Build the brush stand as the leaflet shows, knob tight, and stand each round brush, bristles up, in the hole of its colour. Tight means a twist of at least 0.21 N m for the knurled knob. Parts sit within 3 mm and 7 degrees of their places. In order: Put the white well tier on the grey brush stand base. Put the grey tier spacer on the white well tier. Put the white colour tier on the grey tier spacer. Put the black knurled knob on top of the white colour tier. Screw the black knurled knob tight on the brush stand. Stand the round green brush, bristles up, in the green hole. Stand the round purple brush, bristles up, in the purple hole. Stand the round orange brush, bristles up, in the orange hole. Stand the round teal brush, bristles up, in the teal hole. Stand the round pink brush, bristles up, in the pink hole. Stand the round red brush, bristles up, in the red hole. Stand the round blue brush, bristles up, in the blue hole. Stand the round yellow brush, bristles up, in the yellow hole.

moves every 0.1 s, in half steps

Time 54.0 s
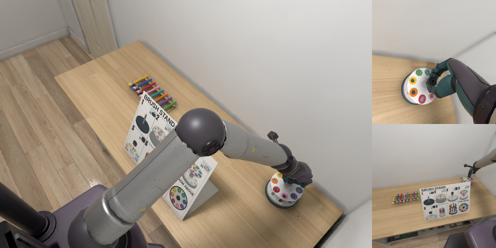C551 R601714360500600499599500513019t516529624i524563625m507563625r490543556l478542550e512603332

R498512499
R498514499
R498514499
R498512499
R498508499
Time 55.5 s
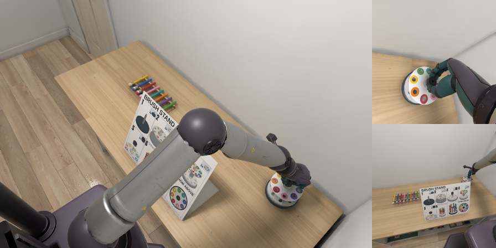C551 R601717360500600498599501513019t516528624i524563625m506563625r490543556l478542550e513605333

R497500497500530500500
R497500497500560500500
R497500497500586500500
R500500497500610500500
R498500499498626499500
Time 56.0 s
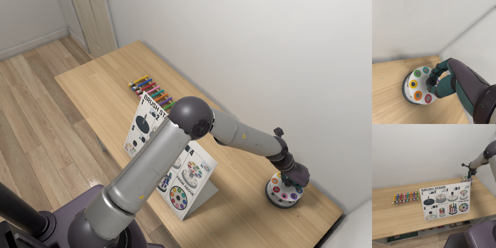C551 R601718360498600499597501475019t516529624i524563625m507562625r490543556l478542550e507610348

R498500499498630499500
R497500497498622499500
R496500499498600499500i499493498
R496500499500574500500
R497500497500546500500
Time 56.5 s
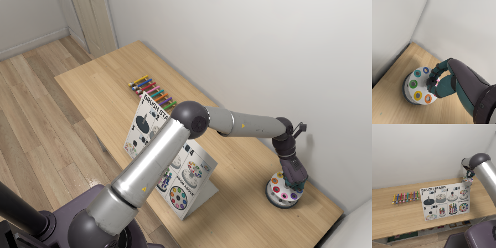C551 R601717360499600499554500416019t515529624i525563625m507562625r490543556l478542550e508627358

hold
hold
hold
hold
hold
R498500499500498500500t501509498i499496499m500496498
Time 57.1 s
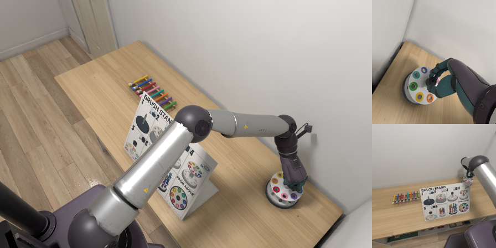C551 R601717360498600500545500411019t515529624i525563625m507562625r490543556l478542550e509630358

R498500499500494500500t499500500i500499500m500499500
Rt500498500i500502500m500502500
R498500499500494500500t500496500i500504500m500504500
R498500499500484500500t500492500i500509500m500510500r500499502l500499501
R500498497500466500500t500494500i499510500m500511500r500496503l501497503e489466494
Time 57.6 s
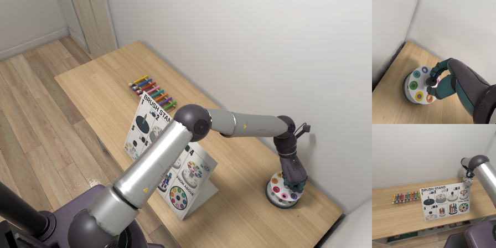C551 R601718360498600499550500414033t515522625i525570625m507570625r490542557l478541551e509629358

R500496497500434500500i499506500m500506500r500498506l500498504
R500496497500402500500i499501500m500501500r500499504l501498504
R500498497503374500500r500500503l501500505
R498500499503360500500m500499500r500500502
R497500497503360500500t500501500r500500502l500500503
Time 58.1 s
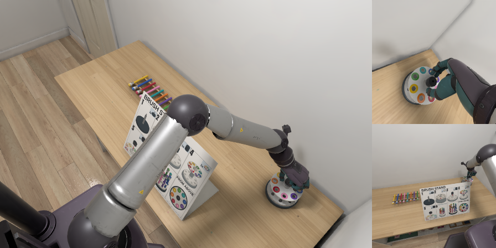C551 R601718360497600499594502466038t515520625i524573625m507573625r490540563l479539558e506614352

R496498499501366498500r500500502
R497498500503374497500r500500502
R499494502504382498500r500500502e594482283
R502492501504386498500r500500502e596518261
R503488500504388498500e590558256
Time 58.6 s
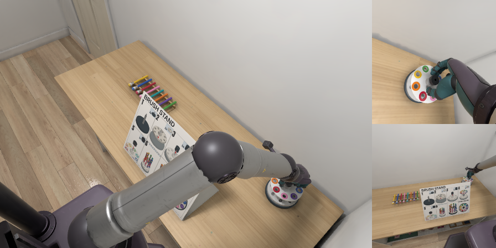C551 R600720361498600497589503545037t515521625i524573625m507573625r490540566l479539559e520606319

R504486498505390497500e581596264
R508484496507392498500e568628295
R508484493507382498500e559658335
R509488492507370501500
R505492491506360502500
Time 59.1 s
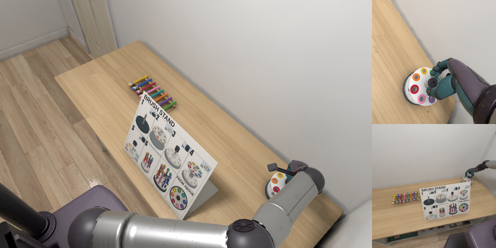C551 R601718361500600497532502595037t515521625i524573625m507573625r490540566l479539559e533628283

R503496490506360502500
R499500492505378504500
R495500493505404504500
R494500495502438504500
hold
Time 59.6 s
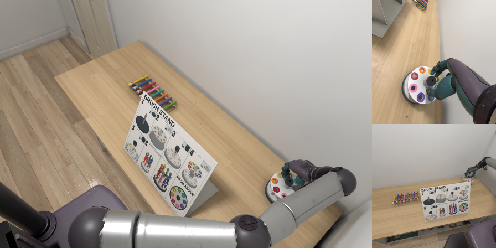C551 R602718360500600500465500594037t515521625i524573625m507573625r490540566l479539559e539649293

hold
hold
R496498499500498500500
hold
R497498500
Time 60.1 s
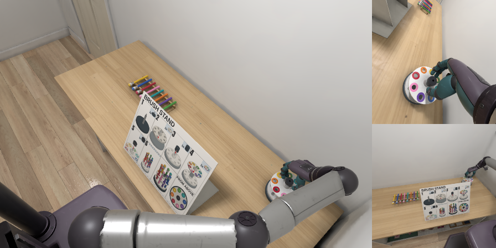C551 R601718360500600500461500592037t515521625i524573625m507573625r490540566l479539559e539651296

Rt500503500i500498500m500498500
Rt500506500i500496500m500495500
Ri500496500m500495500
Rt500505500i500496500m500495500
Rt500505500i500496500m500495500
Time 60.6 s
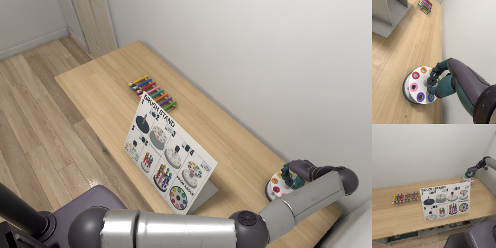C551 R601718360500600500461500592025t515528625i524568625m506567625r490540566l479539559e539651296

Rt500505500i500496500m500495500
Rt499500500i500495500m500495500
R498500499500512500500t500505499i500498500m500498499
R498500499500528500500t501512496i499496498m500496497r500500497l500501498
R497500497500558500500t502519494i499494498m499494497l501500497
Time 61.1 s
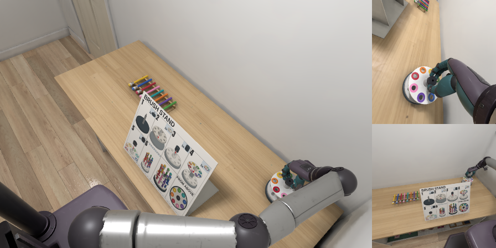C551 R601718360500600500468500595020t515530624i524566625m507564625r490540564l478539558e539650294

R497498497500590500500i499493497m499493497r500500497l501501497
R496498499500616500500i498491498r500500497l501501498
R494498501501634498500r500500497l500500498
R493498502501636498500m500494498r500500497l500500498
R493500502503628497500
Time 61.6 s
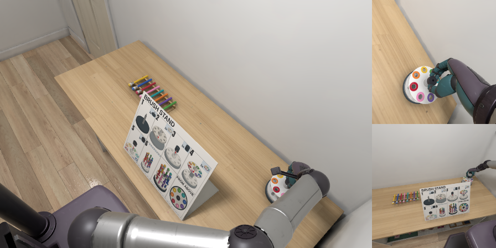C551 R601718360499600498543502590019t514530624i523565625m506563624r490540560l479540554e533630281

R494500501503618497500r500501497l500501498
R494500501501610498500
R496500499501606498500e425398707
R497498500501604498500t505517495i499493498r499501498l500501498
R497498500500606497500e408468724
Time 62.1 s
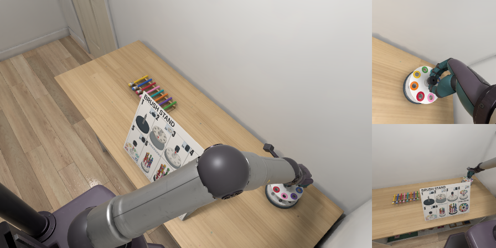C551 R601718360498600501592501539019t513531624i523565625m506564624r490541557l478541551e522606312

R499498502498612499500
R499498502498618499500t505516495r500502499
R500498503497630497500
R499498504497640497500
R501496506497644497500
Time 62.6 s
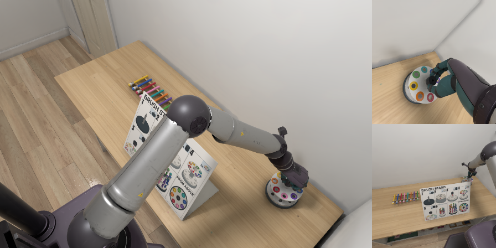C551 R601718360499600502591502458019t516530624i523565625m506562624r490543556l478542551e507611348

R501498506496638499500
R499498504496614499500
R499498504497586500500
R497498503497552500500
hold
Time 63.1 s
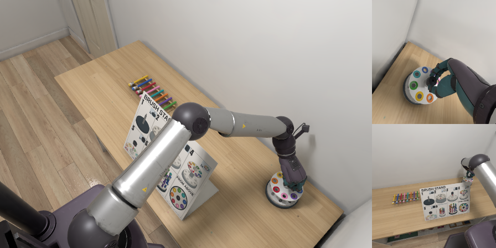C551 R601718360501600501547500412019t514530624i523564625m506562624r490543556l478542551e508627358

hold
hold
hold
hold
R499498502500496500500t503509498i500496499m500498499
R500498500500494500500t500501500i500499500m500499500
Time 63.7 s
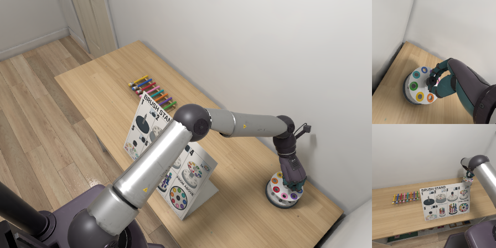C551 R601718360501600500545500411020t514529624i524565625m506563625r490543556l478542551e509629358

Rt500498500i500502500m500502500
R500500503499494502500t500496500i500504500m500504500
R499500502499482502500t501493500i500509500m500509500r500499502l500499501
R499500502500464500500t501493500i500506500m500508500r500496503l501497503
R498498499500432500500t501496500r500499505l501498505
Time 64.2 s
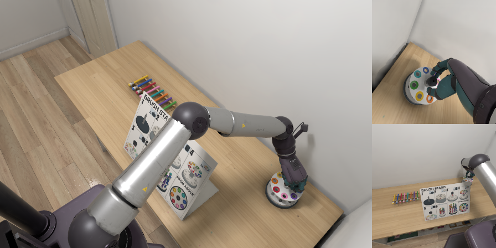C551 R601718361500600500555500417036t514521624i524573625m506572625r490540558l478539553e508627358

R500498497502402501500r500499504
R500498497500376500500m501501501r500501505l500500502
R497500497502360501500l500500503
R497500497500360500500r500500503
R496500499501366498500r500500502
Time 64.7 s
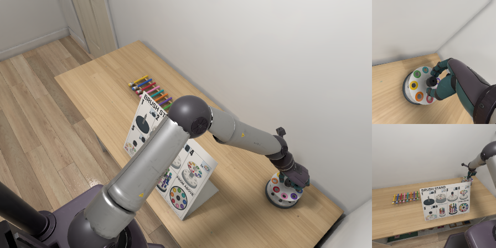C551 R601718360498600500599502483038t515520624i524573625m507573626r490541564l478539558e507611348

R497498500501374498500l500500502
R499496502504380498500r500499501
R502492501504384498500e601522255
R504488501504388498500
R507484501505388497500
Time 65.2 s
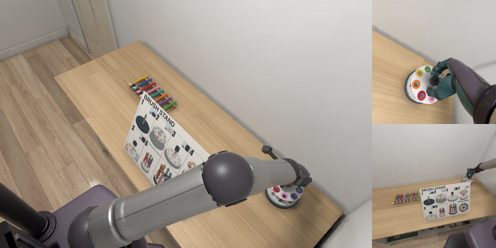C551 R600720361498600498582503558038t515520624i524573625m507573626r490540566l478539560e524608309

R507484498505388497500
R508484496506378499500
R508486493506366499500
R506490492504360501500
R502496491506360502500
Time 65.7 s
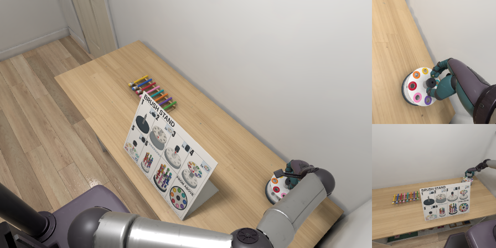C551 R602718361501600498512502599038t515520624i524573625m507573626r490540566l478539560e535636282

R499500492505382504500
R494502495505408504500
R494500495503442503500
hold
R495498496500486503500
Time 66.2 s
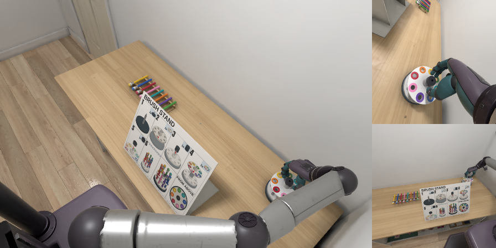C551 R602718361500600500462500593038t515520624i524573625m507573626r490540566l478539560e539651295

hold
R496500499
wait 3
R496498499
R494498501
hold
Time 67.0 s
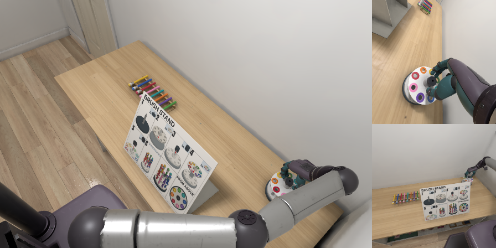C551 R601718361499600500461500592038t515520624i524573625m507573626r490540566l478539560e539651297

hold
hold
Rt500504500i500497500m500496500
Rt500505500i500496500m500494500
Rt500505500i500496500m500494500
Rt500505500i500496500m500494500
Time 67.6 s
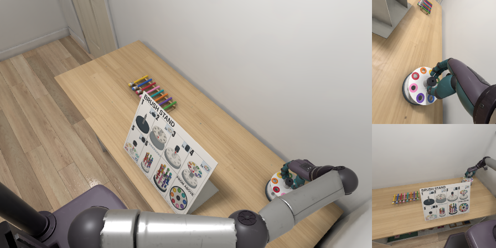C551 R601718361499600500461500592028t515525624i524569625m507568626r490540566l478539560e539651297

Rt500504500i500496500m500494500
Rt500499500i500496500m500494500
Ri500496500m500494499
Rt500499500i500496500m500499499
Ri500495500
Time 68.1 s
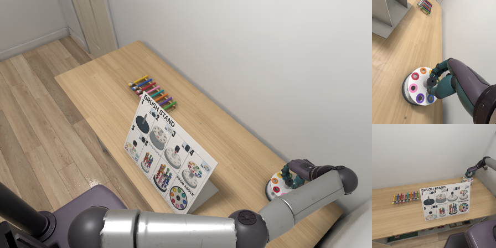C551 R601718361499600500461500592023t515525625i524563625m507562626r490540566l478539560e539651297

R498498499498512499500t500503499i500499500m499498499
R498498499500530497500t501510498i499497499m499494499r500500499l501500499
R498498499501562498500t501514497i499495498m499492498r500500497l501500497
R498498496501594498500
R497498497503620500500t501513497i499494498r500500497l501500497
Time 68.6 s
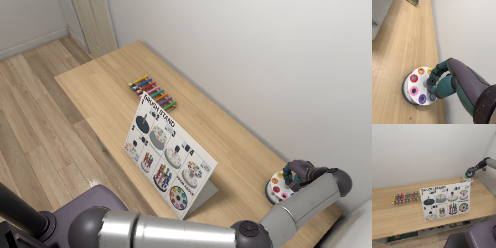C551 R601718361500600499485501599019t515527624i524562625m506560626r490540563l479539557e538645287

R497498497503636500500t501514497i499493498m500493497r500500497
R496500499503634500500t501516496i499492498m500492497l501501498
R494500498503626500500t502518495m500491496r500500497l500500498
R494502498501616498500l500500498
R494502498501612498500r500501497l500500498e434368683
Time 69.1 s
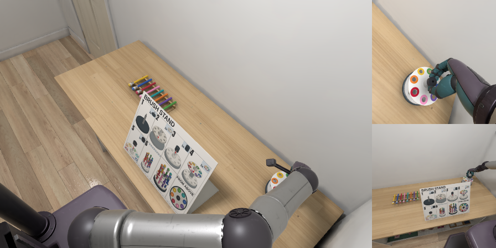C551 R601718361499600500564501577019t513527624i524561625m506560625r490540559l479539554e530619289

R494502498501610498500t504518495l500501498
R494500498501610498500t505517495i498492497e408434737
R494500498500610497500
R496498499500612497500r499501499l500501499
R497498500498618496500e404540708
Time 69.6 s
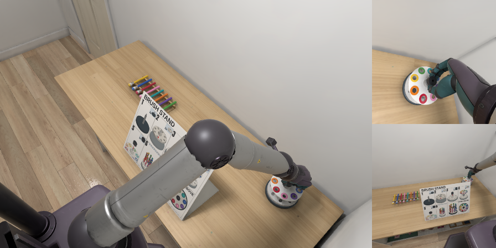C551 R601718360499600502599500514018t515528624i524563625m506560625r490541557l479541552e515605330

R496498502497630497500
R497498503497640497500t502516496r500502499
R496498505497644497500
R496498505497634497500
R493498505498610499500
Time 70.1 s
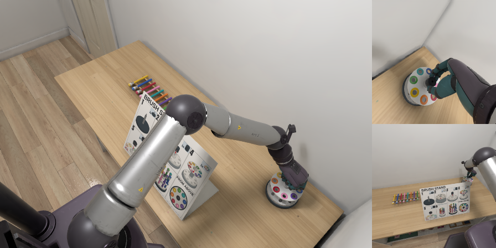C551 R601718360501600501574500432019t514526624i523561625m506559625r490543556l478541551e505620357

R493498505498580499500
R496500505499546502500
R496500505499522502500
hold
hold
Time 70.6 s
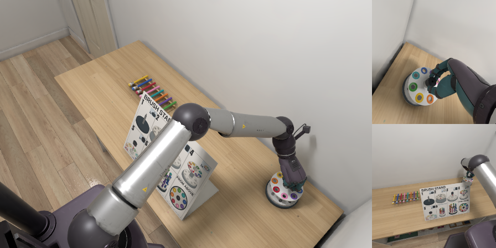C551 R601718360502600500545499411019t514527624i523561625m506559625r490543556l478541551e508629358

hold
R497498503500498500500t502517496i499493498m500493497
R497498503500494500500t501508498i500497499m500497498
Rt500499500i500501500m500501500
R499500502500492500500t500497500i500502500m500502500
R499500502499482502500t500495500i500504500m500504500
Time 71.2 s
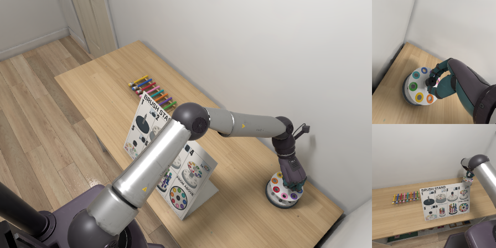C551 R601718360502600500547499412022t514525624i524564625m506561626r490543556l478541551e508628359

R500500503499464502500t500491500i500509500m500513500r500499502l500499502
R502498501499434502500t501496500m500514499r500498506l501498505
R500498500502402501500m500508500r500499504l500499504
R501498498502376501500m500501500r500497504
R498498499502360501500t500501500r500498504l500500502
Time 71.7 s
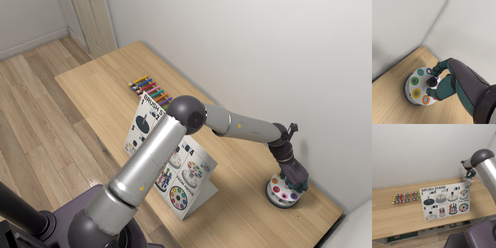C551 R601718360500600501581500441039t515520624i524572625m506574625r490541561l478540555e505618356

R498500499500362500500
R497498500501370498500m500499500
R496498502501378498500r500501501l500500502
R499494502501382498500r500501501
R500492503503386497500r500501501e600520256
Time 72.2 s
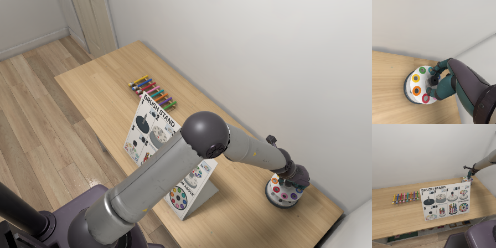C551 R600720361498600499597502522038t515520624i524573625m506573625r490540565l478540558e516606328

R504488501504388498500r500500501l501500501e593562251
R504486501504388498500r500500501e582602265
R507484498504388498500e568634295
R507484495506380499500e557662338
R506486492506368499500
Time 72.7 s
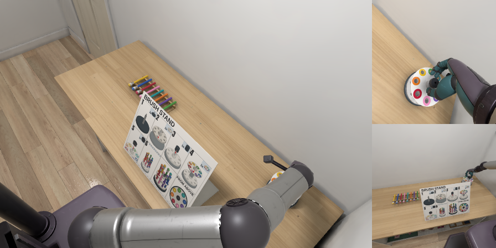C551 R600719362499600498556503583038t515520624i524573625m506573625r490540566l479540559e531622287

R505490491506360499500
R502494491504360501500
R499498492506378502500
R494500495503404503500
R494502495502438504500
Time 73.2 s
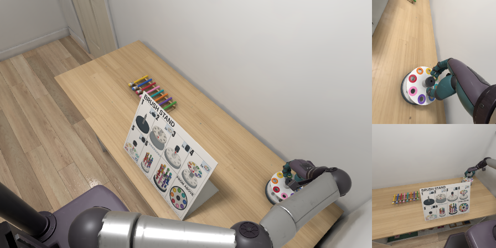C551 R602718361501600499475501597038t515520624i524573625m506573625r490540566l479540559e538648290

R493500497500466503500
hold
hold
hold
hold
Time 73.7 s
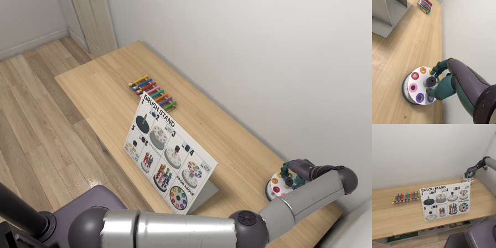C551 R601718361500600500461500592038t515520624i524573625m506573625r490540566l479540559e539651296

Rt500505500i500495500m500495500
hold
Rt500505500i500495500m500495500
Rt500505500i500495500m500495500
Rt500505500i500495500m500495500
